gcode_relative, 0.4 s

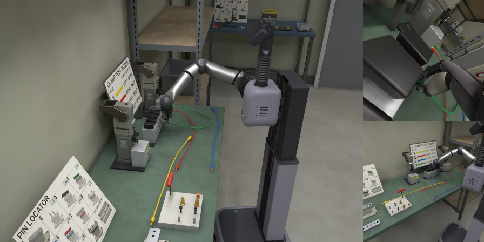R 522 -205 900, 6 -1 -100, -21 -98 0, 10, tips 12 26 104, 19 48 106, 6 49 104, -9 36 47. Base. Camera 548 1599 1893, -6 -88 -48, -100 6 1

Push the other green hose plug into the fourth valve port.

G91 G1 X1.3 Y-0.2 Z-0.1 A0.0 B0.0 C0.0 S0.0
M100 (thumb) 0.2 1.8 -1.4
M100 (index) -0.5 -1.4 -0.7
